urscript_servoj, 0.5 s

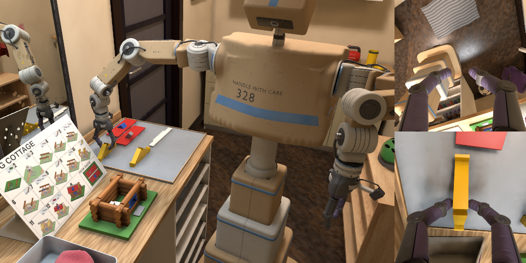R joints 74 88 -129 64 -36 21 -26, 136 -704 49, 0 0 -100, -22 98 0, 22, tips 0 -19 146, 0 20 146. L joints 109 41 -104 109 -84 13 -38, 372 288 268, 0 0 -100, 97 -25 0, 29, tips 0 23 146, 0 -22 147. Torso joints 583. Base. Camera 1085 265 841, -78 -40 -48, -47 88 3
servoj([1.2833, 1.5419, -2.2595, 1.1214, -0.6353, 0.3602, -0.4552]) # right
rq_move(210) # right
set_thumb([0.000, -0.019, 0.146]) # right
set_index([0.000, 0.020, 0.146]) # right
servoj([1.9071, 0.7225, -1.8180, 1.9085, -1.4651, 0.2213, -0.6591]) # left
rq_move(197) # left
set_thumb([0.000, 0.023, 0.146]) # left
set_index([0.000, -0.022, 0.147]) # left
set_torso([0.583])
set_base([0.000, 0.000, 0.0000])

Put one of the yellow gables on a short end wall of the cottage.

rq_move(253) # right
set_thumb([0.000, 0.009, 0.133]) # right
set_index([0.000, -0.018, 0.126]) # right
set_base([0.000, 0.000, 0.0001])
